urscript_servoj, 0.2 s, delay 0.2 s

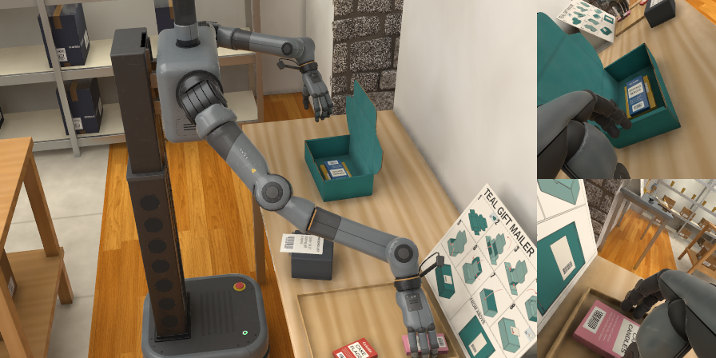R joints 29 41 -1 37 -2 -59 90, 551 -713 823, 16 -7 -98, -9 -99 6, 60, tips 16 10 123, 27 86 125, 6 87 124, -16 87 121. L joints 4 71 -15 128 86 -62 -31, 449 230 941, 0 1 -100, -36 93 1, 72, tips 17 -2 124, 28 -91 125, 6 -91 125, -17 -91 121. Torso joints 699. Base. Camera 91 -1681 2021, 8 81 -57, 99 -12 -3
servoj([0.5050, 0.7122, -0.0172, 0.6490, -0.0351, -1.0343, 1.5777]) # right
rq_move(95) # right
set_thumb([0.016, 0.010, 0.123]) # right
set_index([0.027, 0.086, 0.125]) # right
set_middle([0.006, 0.087, 0.124]) # right
set_ring([-0.016, 0.087, 0.121]) # right
servoj([0.0775, 1.2337, -0.2548, 2.2298, 1.5078, -1.0846, -0.5439]) # left
rq_move(64) # left
set_thumb([0.017, -0.002, 0.124]) # left
set_index([0.028, -0.091, 0.125]) # left
set_middle([0.006, -0.091, 0.125]) # left
set_ring([-0.017, -0.091, 0.121]) # left
set_torso([0.699])
set_base([0.000, 0.000, 0.0000])

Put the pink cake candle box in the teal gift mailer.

servoj([0.5155, 0.7094, -0.0261, 0.6190, -0.0369, -1.0151, 1.5848]) # right
rq_move(114) # right
set_thumb([0.017, 0.014, 0.123]) # right
set_index([0.027, 0.080, 0.125]) # right
set_middle([0.006, 0.081, 0.125]) # right
set_ring([-0.016, 0.081, 0.121]) # right
servoj([0.0828, 1.2316, -0.2589, 2.2278, 1.5063, -1.0867, -0.5418]) # left
set_base([0.000, 0.000, 0.0001])
